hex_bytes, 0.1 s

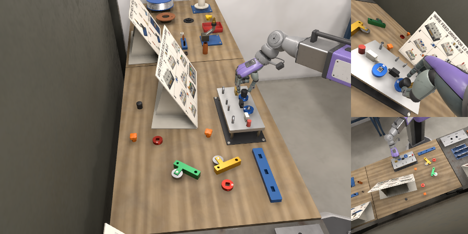R 248 717 956, 0 100 0, -100 0 -7, 12, tips 14 25 122, 16 68 123, 6 35 80, -9 31 74, -18 32 64. Base. Camera 834, -3 67 75, 100 5 0

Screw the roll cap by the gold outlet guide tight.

800800800800800800ED57AF82B7FF8477D2800800800800800800800800800800800800800
